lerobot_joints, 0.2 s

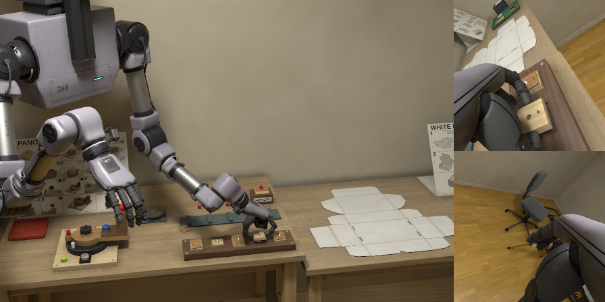R joints 19 17 123 -164 104 -171, 488 -203 1243, 0 0 -100, 100 0 0, 96, tips 15 -12 123, 26 105 124, 5 106 125, -16 106 122, -40 102 103. L joints 1 3 66 -36 -52 77, 433 378 876, 0 0 -100, -54 -84 0, 22, tips 15 -21 109, 23 -71 110, 5 -45 63, -12 -42 56, -28 -40 51. Torso joints 783. Base. Camera 1451 -933 1879, -61 69 -38, 76 65 -2
{"right_j1.pos": 19.1, "right_j2.pos": 16.6, "right_j3.pos": 123.2, "right_j4.pos": -163.8, "right_j5.pos": 103.9, "right_j6.pos": -170.7, "right_grip.pos": 100, "right_thumb_x.pos": 15.0, "right_thumb_y.pos": -12.0, "right_thumb_z.pos": 123.1, "right_index_x.pos": 25.9, "right_index_y.pos": 105.4, "right_index_z.pos": 124.4, "right_middle_x.pos": 5.0, "right_middle_y.pos": 106.2, "right_middle_z.pos": 125.3, "right_ring_x.pos": -16.1, "right_ring_y.pos": 106.2, "right_ring_z.pos": 121.7, "right_little_x.pos": -39.7, "right_little_y.pos": 102.0, "right_little_z.pos": 103.2, "left_j1.pos": 1.1, "left_j2.pos": 3.1, "left_j3.pos": 66.1, "left_j4.pos": -36.0, "left_j5.pos": -51.7, "left_j6.pos": 76.7, "left_grip.pos": 23, "left_thumb_x.pos": 15.3, "left_thumb_y.pos": -21.0, "left_thumb_z.pos": 108.7, "left_index_x.pos": 23.1, "left_index_y.pos": -71.2, "left_index_z.pos": 109.5, "left_middle_x.pos": 5.0, "left_middle_y.pos": -45.0, "left_middle_z.pos": 62.8, "left_ring_x.pos": -11.7, "left_ring_y.pos": -42.3, "left_ring_z.pos": 56.0, "left_little_x.pos": -27.7, "left_little_y.pos": -39.7, "left_little_z.pos": 50.8, "t1.pos": 782.8, "forward.pos": 0.0, "left.pos": 0.0, "turn_left.pos": 0.0}

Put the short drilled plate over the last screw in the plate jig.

{"right_j1.pos": 19.1, "right_j2.pos": 16.5, "right_j3.pos": 123.2, "right_j4.pos": -163.8, "right_j5.pos": 103.9, "right_j6.pos": -170.7, "right_grip.pos": 100, "right_thumb_x.pos": 15.0, "right_thumb_y.pos": -11.9, "right_thumb_z.pos": 123.1, "right_index_x.pos": 25.9, "right_index_y.pos": 105.4, "right_index_z.pos": 124.4, "right_middle_x.pos": 5.0, "right_middle_y.pos": 106.2, "right_middle_z.pos": 125.3, "right_ring_x.pos": -16.1, "right_ring_y.pos": 106.2, "right_ring_z.pos": 121.8, "right_little_x.pos": -39.7, "right_little_y.pos": 102.0, "right_little_z.pos": 103.2, "left_j1.pos": 1.4, "left_j2.pos": 3.1, "left_j3.pos": 64.6, "left_j4.pos": -36.6, "left_j5.pos": -50.7, "left_j6.pos": 77.5, "left_grip.pos": 7, "left_thumb_x.pos": 16.4, "left_thumb_y.pos": -28.9, "left_thumb_z.pos": 106.5, "left_index_x.pos": 23.1, "left_index_y.pos": -63.2, "left_index_z.pos": 106.4, "left_middle_x.pos": 5.0, "left_middle_y.pos": -45.1, "left_middle_z.pos": 62.7, "left_ring_x.pos": -11.6, "left_ring_y.pos": -42.4, "left_ring_z.pos": 55.9, "left_little_x.pos": -27.4, "left_little_y.pos": -39.8, "left_little_z.pos": 50.7, "t1.pos": 782.8, "forward.pos": 0.0, "left.pos": -0.1, "turn_left.pos": 0.0}
